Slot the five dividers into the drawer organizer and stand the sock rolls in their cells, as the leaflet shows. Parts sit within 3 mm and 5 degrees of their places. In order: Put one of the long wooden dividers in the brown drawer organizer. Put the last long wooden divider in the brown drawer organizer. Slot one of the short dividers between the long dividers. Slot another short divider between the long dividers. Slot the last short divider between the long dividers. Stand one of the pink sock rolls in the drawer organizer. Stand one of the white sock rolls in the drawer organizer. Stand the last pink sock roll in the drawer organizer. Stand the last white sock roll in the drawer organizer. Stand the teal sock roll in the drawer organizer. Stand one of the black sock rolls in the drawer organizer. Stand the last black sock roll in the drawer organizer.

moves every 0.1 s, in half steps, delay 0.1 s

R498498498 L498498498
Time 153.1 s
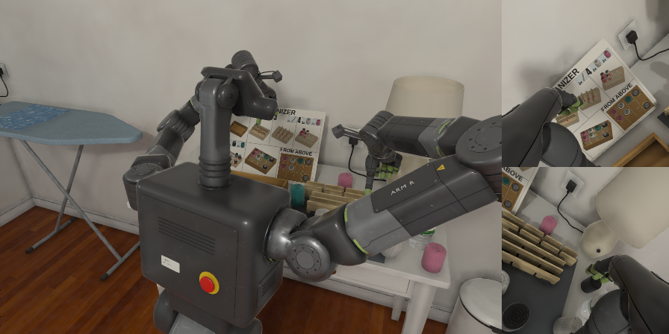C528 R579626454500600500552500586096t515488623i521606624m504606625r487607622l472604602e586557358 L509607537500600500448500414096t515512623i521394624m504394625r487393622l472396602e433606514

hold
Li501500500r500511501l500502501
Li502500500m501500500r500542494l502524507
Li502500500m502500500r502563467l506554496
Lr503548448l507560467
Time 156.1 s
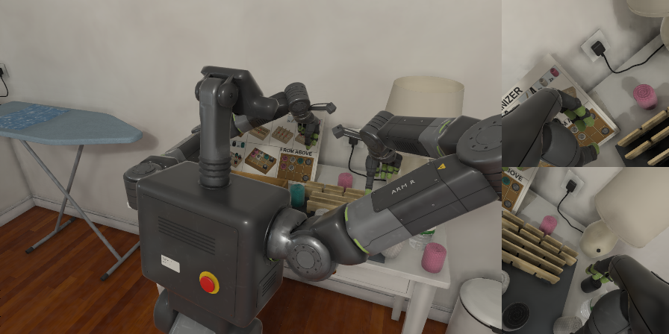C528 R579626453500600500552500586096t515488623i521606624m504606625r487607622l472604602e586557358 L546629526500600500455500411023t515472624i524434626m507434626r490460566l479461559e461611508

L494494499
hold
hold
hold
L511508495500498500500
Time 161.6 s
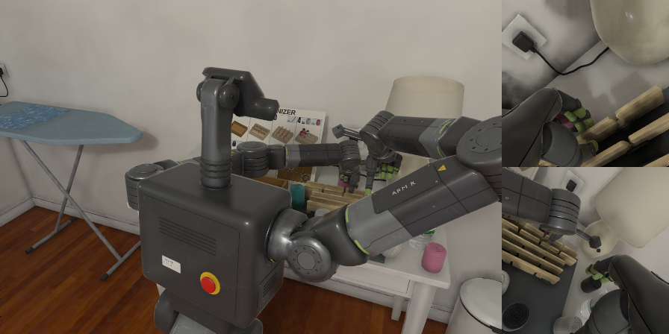C528 R579626453500600500552500586096t515488623i521606624m504606625r487607622l472604602e586557358 L584672515500600500462500408016t515469624i523437625m507437625r490460566l479461560e495620482

Lt500496500i500502500m500504500
Lt500495500i500504500m500505500
Lt500495500m500505500
Lt500496500i500504500m500505500
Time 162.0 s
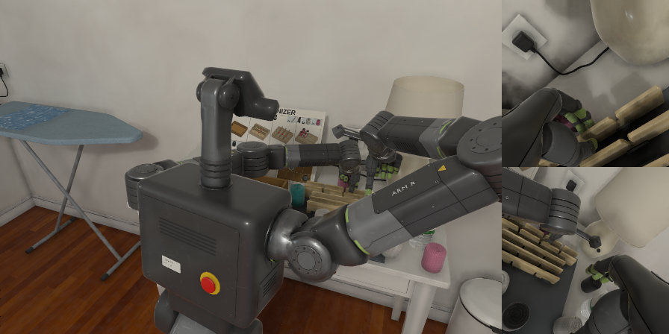C528 R579626453499600500552500586096t515488623i521606624m504606625r487607622l472604602e586557358 L584672515499600500462500408009t515465624i523440625m507441625r490460566l479461560e495620482

Lt500496500i500504500m500505500
Lt500496500i500504500m500506500
Lt500501500i500504500m500501499
Li500504500
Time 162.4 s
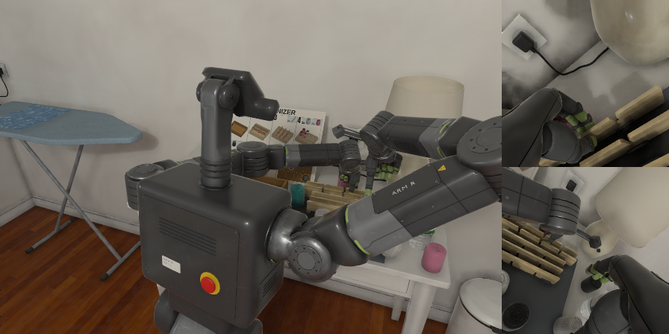C528 R579626453499600500552500586096t515488623i521606624m504606625r487607622l472604602e586557358 L584672515499600500462500408003t515463625i523445625m507446626r490460566l479461560e495620482

Li500505500
Lt501487496i499503498m499507498r500500499l500500499
Lt503474490i498508496m499512495r500500497l500500497
L498494498t505465483i497513493m498516492l501500497
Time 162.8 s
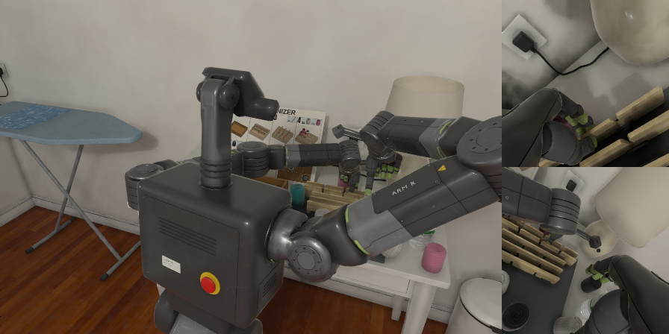C528 R579626453499600500552500586096t515488623i521606624m504606625r487607622l472604602e586557358 L584672515499600500462500408001t515463624i524447625m506447625r490460565l479461559e495620482

L498486498i497515493m498517490r500500497
L496474498r500500497l501499498
L496464498i494514493l500500498
L496456498t504467483r500500497l500500498
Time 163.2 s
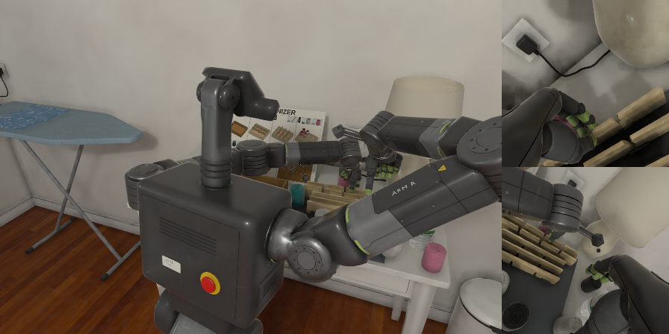C528 R579626453499600500552500586096t515488623i521606624m504606625r487607622l472604602e586557358 L584669515499600500462500408000t516461624i527448625m507447625r490460561l479460556e495618482

L496452498l500500498
L494452501r500500497l500499498
L492452501
L490452501r499499498l500499498
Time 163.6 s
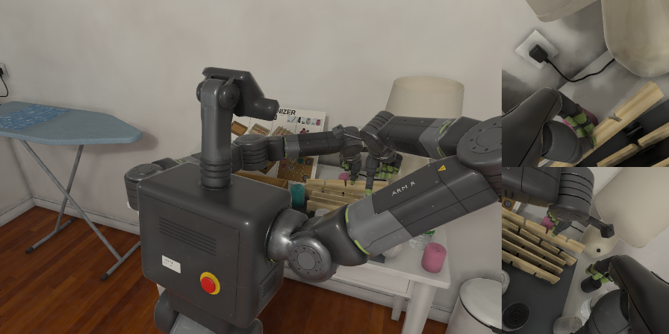C528 R579626453499600500552500586096t515488623i521606624m504606625r487607622l472604602e586557358 L584659515500600500462500408000t516461624i521446625m507448625r491460558l479460553e495614483

L490456499
L490462499t503468484
L492472501r500499499l500499499
L494482501
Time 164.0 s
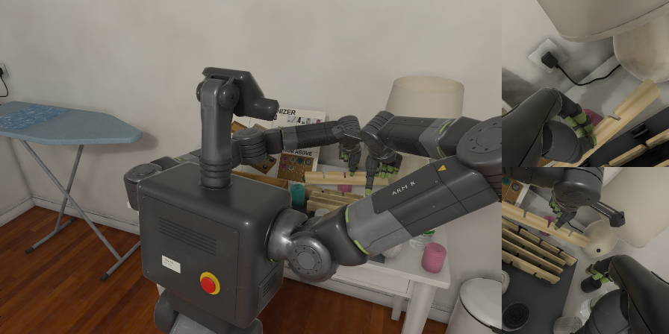C528 R579626453499600500552500586096t515488623i521606624m504606625r487607622l472604602e586557358 L582651515500600500462500408000t516461624i521446625m507448625r490459557l478459551e493610485

L496490500
Lt502468484r500498499
hold
hold
hold
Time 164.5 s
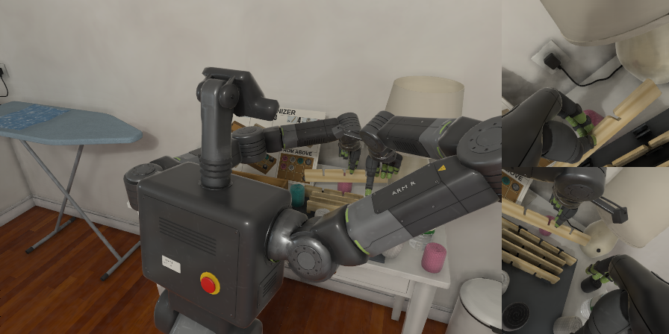C528 R579626453499600500552500586096t515488623i521606624m504606625r487607622l472604602e586557358 L582650516500600500462500408000t516461624i521446625m506448625r490457555l478458551e493609485

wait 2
Lt501469485m498517490
hold
L494496499
L482492498502502500500
L468488499502502502500e473488529
L452484501502502504500e460474539
L442478500502504504500
